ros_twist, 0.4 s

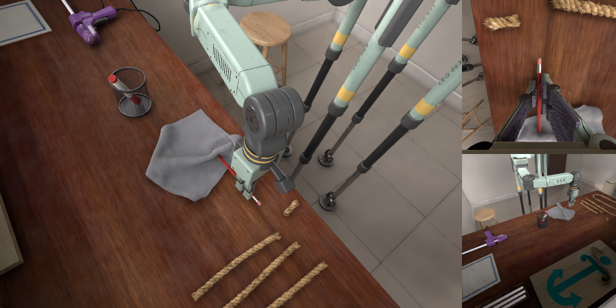R 362 515 769, 0 0 -100, 66 75 0, 6. Camera 409 791 1312, 0 -54 -84, -98 -16 10

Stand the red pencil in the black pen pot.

twist: {linear: {x: 0.001, y: -0.002, z: 0.024}, angular: {x: -0.10, y: -0.11, z: 0.02}}
gripper: {position: 0.000}
